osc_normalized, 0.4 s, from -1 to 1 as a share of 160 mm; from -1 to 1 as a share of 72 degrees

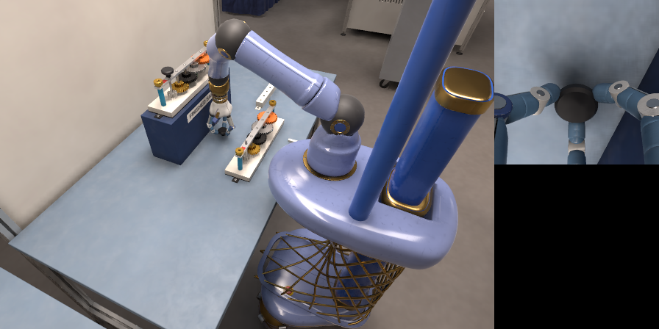R 527 -142 33, 0 0 -100, 98 -22 0, 36, tips 0 -26 146, 22 13 146, -22 13 146. Base. Camera -8 682 822, 32 -62 -71, -89 -45 0

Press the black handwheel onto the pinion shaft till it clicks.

[-0.252, 0.159, 0.338, 0.000, 0.000, 0.000, 0.70, 0.000, 0.000, 0.000, 0.000, 0.000, 0.000, 0.000, 0.000, 0.000, 0.000, 0.000, 0.000]
